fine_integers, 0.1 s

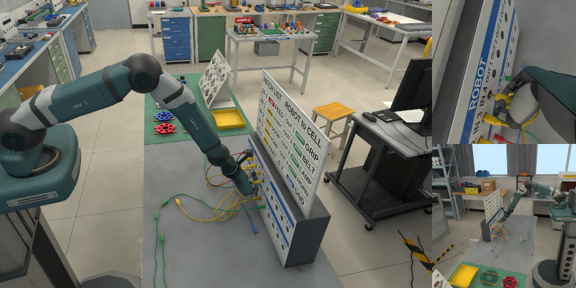R 737 -40 154, 76 45 -48, -7 -68 -73, 2, tips 18 34 107, 18 57 108, 7 45 62. Base. Camera 333 -722 889, 27 77 -58, 95 -32 1
73689,-4035,15356,-21668,5055,-9567,215,1817,3384,10677,1841,5659,10845,678,4539,6231,0,0,0

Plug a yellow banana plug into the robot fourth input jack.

73672,-4075,15719,-22104,5537,-8558,2,1919,4829,9866,2152,4305,9944,680,4541,6221,4,1,-1
